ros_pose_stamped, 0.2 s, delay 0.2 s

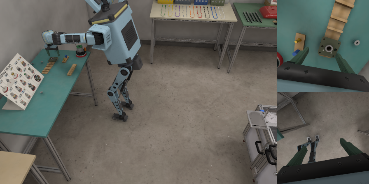R 330 -332 992, 0 1 -100, 0 -100 -1, 110. L 611 215 891, -1 0 -100, 96 27 -1, 90. Base. Camera -827 1626 2107, 25 -67 -70, -94 -34 -2
right_pose: {position: {x: 0.3297, y: -0.3316, z: 0.9924}, orientation: {x: -1.000, y: 0.000, z: 0.002, w: 0.006}}
right_gripper: {position: 0.1100}
left_pose: {position: {x: 0.6106, y: 0.2152, z: 0.8911}, orientation: {x: -0.605, y: -0.796, z: 0.001, w: 0.003}}
left_gripper: {position: 0.0898}
base: {forward: 0.0000, left: 0.0000, turn_left: 0.000}

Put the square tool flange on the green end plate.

right_pose: {position: {x: 0.3297, y: -0.3317, z: 0.9922}, orientation: {x: -1.000, y: 0.000, z: 0.002, w: 0.006}}
left_pose: {position: {x: 0.6292, y: 0.2316, z: 0.8779}, orientation: {x: -0.621, y: -0.784, z: -0.002, w: 0.001}}
